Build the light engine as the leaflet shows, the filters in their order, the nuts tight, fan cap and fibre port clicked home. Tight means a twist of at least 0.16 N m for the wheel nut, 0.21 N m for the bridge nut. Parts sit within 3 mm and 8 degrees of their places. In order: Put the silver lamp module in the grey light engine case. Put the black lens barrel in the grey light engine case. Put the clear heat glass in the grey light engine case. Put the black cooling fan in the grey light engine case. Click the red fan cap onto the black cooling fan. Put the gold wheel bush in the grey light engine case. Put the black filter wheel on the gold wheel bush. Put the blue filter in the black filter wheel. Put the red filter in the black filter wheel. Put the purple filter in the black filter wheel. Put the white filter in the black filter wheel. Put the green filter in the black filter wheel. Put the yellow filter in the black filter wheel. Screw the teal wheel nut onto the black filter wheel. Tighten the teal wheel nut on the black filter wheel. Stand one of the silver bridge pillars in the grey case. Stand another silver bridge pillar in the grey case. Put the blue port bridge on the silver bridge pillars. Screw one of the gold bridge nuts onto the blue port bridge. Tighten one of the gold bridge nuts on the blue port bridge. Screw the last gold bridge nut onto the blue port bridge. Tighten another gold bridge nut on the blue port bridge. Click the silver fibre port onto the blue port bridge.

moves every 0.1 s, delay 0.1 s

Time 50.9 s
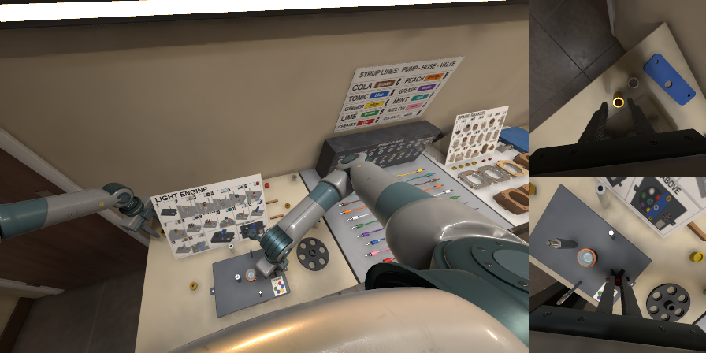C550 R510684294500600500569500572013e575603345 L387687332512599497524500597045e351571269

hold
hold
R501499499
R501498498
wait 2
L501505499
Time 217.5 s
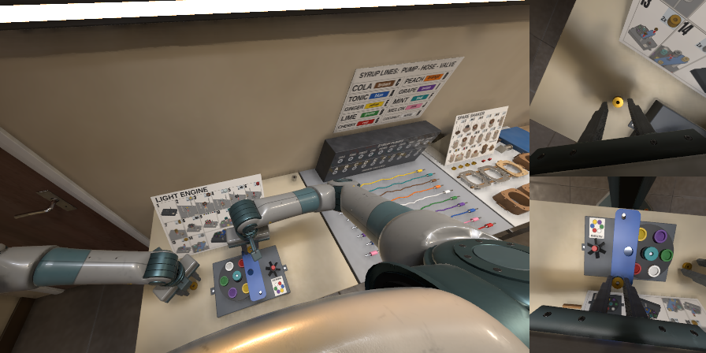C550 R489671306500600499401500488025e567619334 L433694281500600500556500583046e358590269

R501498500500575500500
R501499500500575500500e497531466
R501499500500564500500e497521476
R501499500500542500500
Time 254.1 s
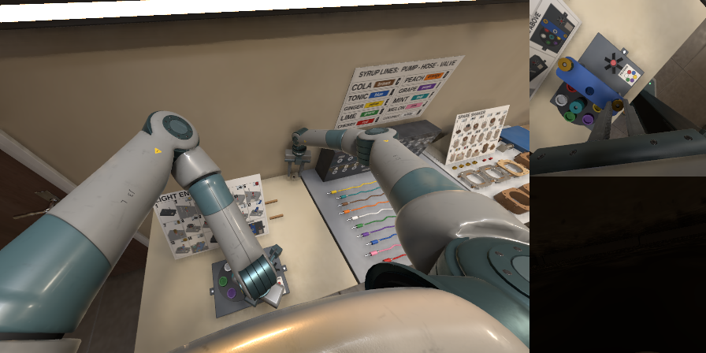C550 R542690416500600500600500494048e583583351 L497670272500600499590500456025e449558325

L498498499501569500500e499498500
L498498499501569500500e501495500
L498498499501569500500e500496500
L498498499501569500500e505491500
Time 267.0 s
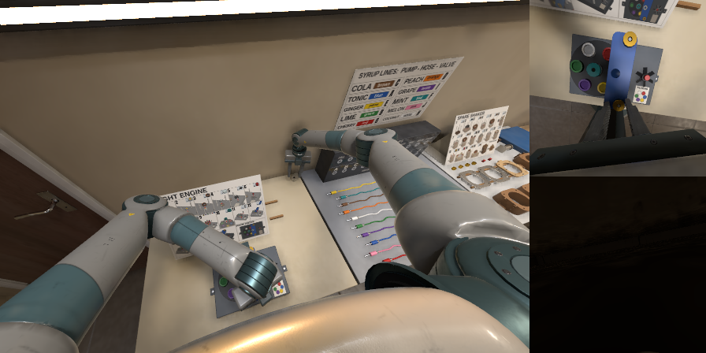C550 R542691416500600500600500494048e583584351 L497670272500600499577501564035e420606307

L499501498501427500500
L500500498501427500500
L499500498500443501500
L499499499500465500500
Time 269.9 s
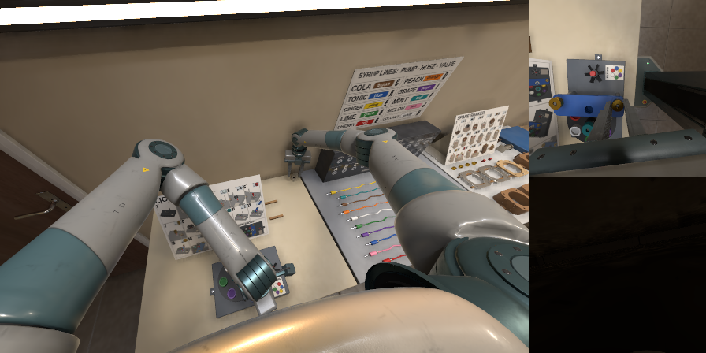C550 R542691416500600500600500494048e582584351 L497671272501600500538500407027e438572323

hold
hold
hold
L501500500501503500500
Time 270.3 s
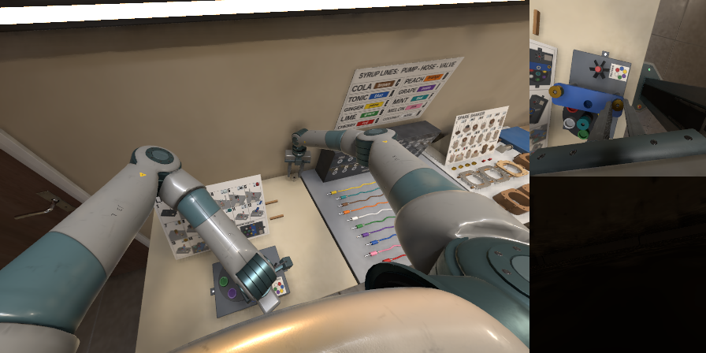C550 R542691416500600500600500494048e583584351 L498671272502600500562499422025e434578322

L500500500501508500500
L501500500501512500500e500497501
L501500500501514500500e495504499
L499499499500497500500e497499500
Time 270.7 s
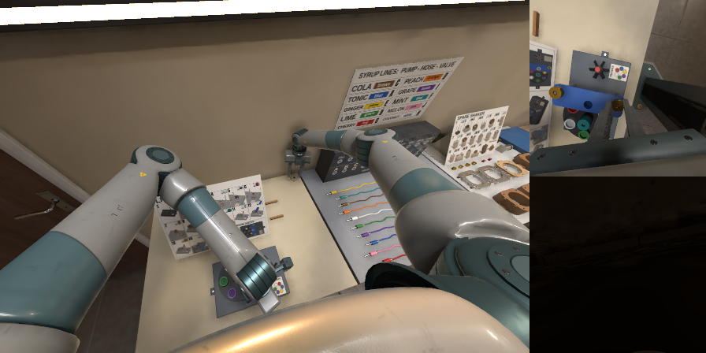C550 R542691416500600500600500494048e583584351 L497671272501600500559499419026e434577322

hold
hold
hold
hold
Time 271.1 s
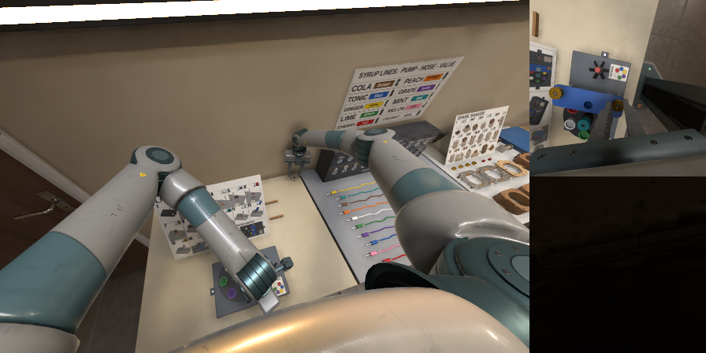C550 R542691416500600500600500494048e583584351 L497670272501600500560499420025e434577322

R500505498
R501511498
R501517498
R501517498
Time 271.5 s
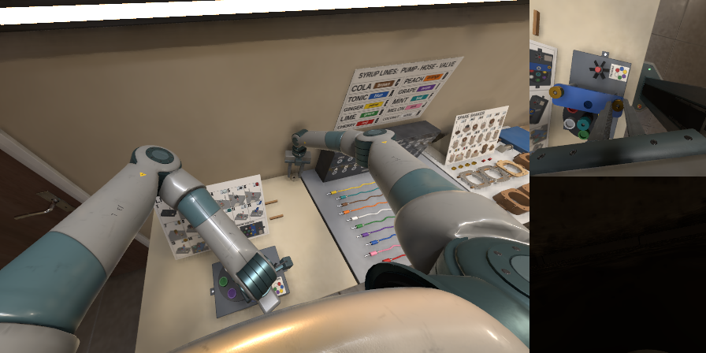C550 R542693416500600500600500494048e582585351 L497670272501600500561499421025e434577322

R499513498
R499508498
hold
hold
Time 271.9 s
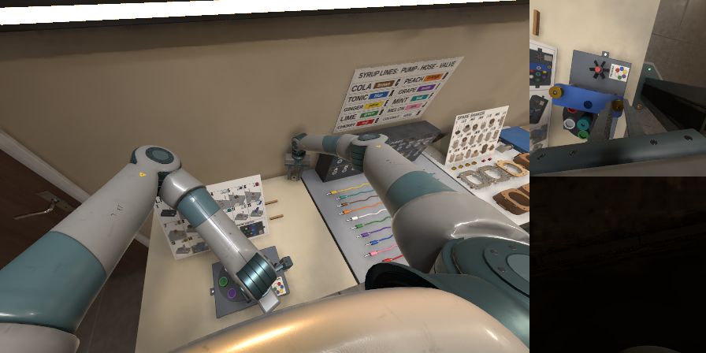C550 R543698416500600500600500494048e579588350 L497670272501600500561499421025e434577322

hold
R499499499500500500460
R499499499500500500460
R499498498500500500460
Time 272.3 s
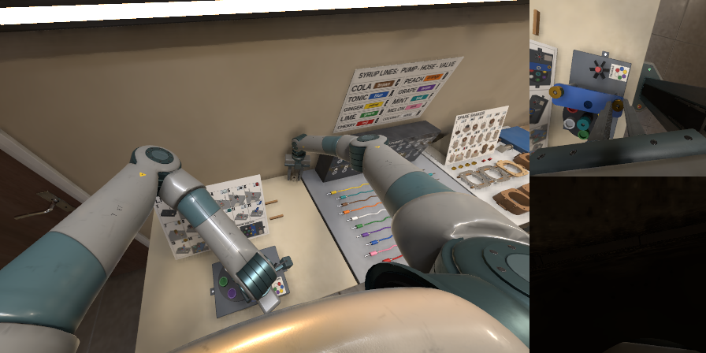C550 R543698416500600500600500494040e579588350 L497670272501600500561499421025e434577322

hold
R500497498 L499499499500501500515
R500490498 L499499499500501500510
R499482496 L499498498
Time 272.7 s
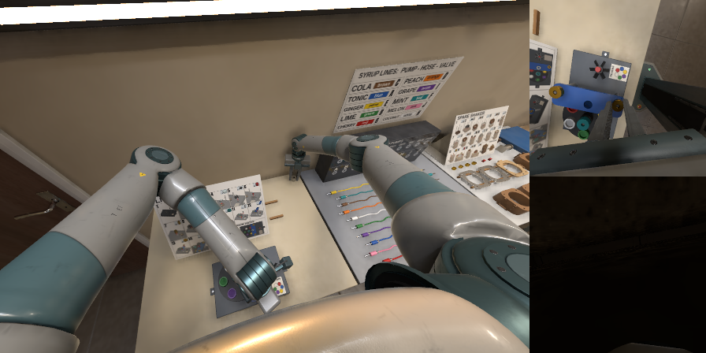C550 R543698415500600500600500494029e579588350 L497670272501600500561499421037e434577322

R496477486500501500500 L499491498
R492476473500502500500 L498484498
R488478456500503500500 L490481502501499500500
R484481442500504500500 L479484506501498500500
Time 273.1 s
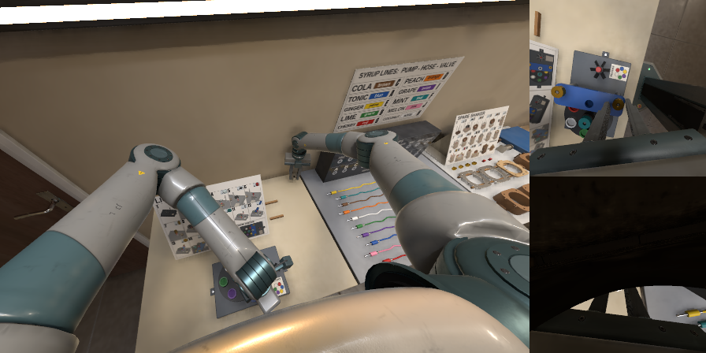C550 R542693412500600500600500493029e585584350 L497668272501600500560499420035e434575322

R481483434499505500500 L463490512500497500500
R478483430499505500500 L449496517500496500500
R477484430499505500500 L439499520500495500500
R476484430499505500500 L435501521500494500500
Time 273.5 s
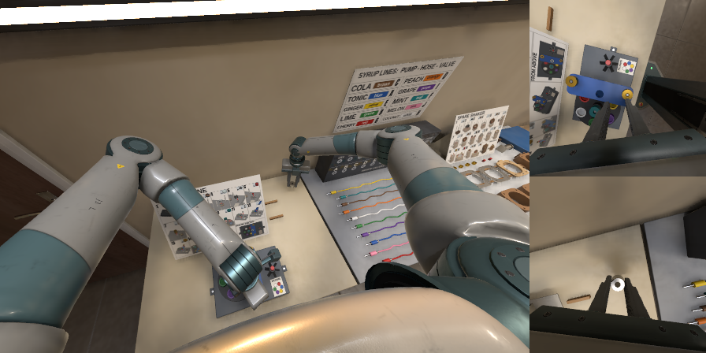C550 R536688394500600501599500489029e596579348 L487664276501600500562499422035e422570322

R478484430499505501500 L434501522500494500500e414478472
R478485428499505501500 L433501523500495501500e412486462
R479485428499505500500 L432502524500495501500e409495450
R477485427499505500500 L432504524500495501500e410501441
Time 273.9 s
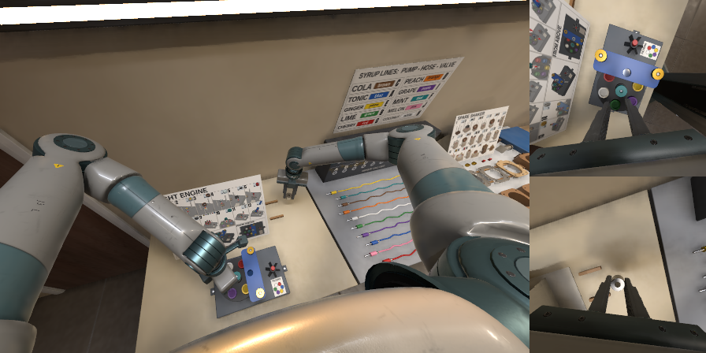C550 R530683372500600501599500483029e602578346 L467665283501600500567499426035e396564314

R476484428499505500500 L431504525500494500500e418497437
R476484428499505500500 L431503525501494500500e427495435
R475484429499505500500 L433502524501495501500e438494438
R475484430499506500500 L439501521501495501500e451492445
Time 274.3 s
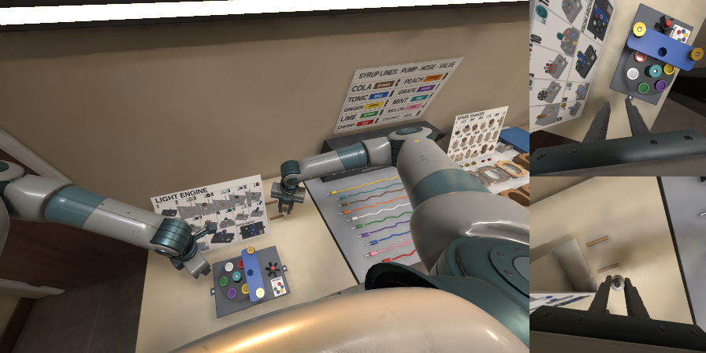C550 R523678349500600501597500478029e602579346 L446666292501600499572499430035e369563295

R473484431500506500500 L450502517
R470484433500505500500 L464501512500497501500
R467484434500505500500e453521509 L479501507
R464483436499505500500e445522509
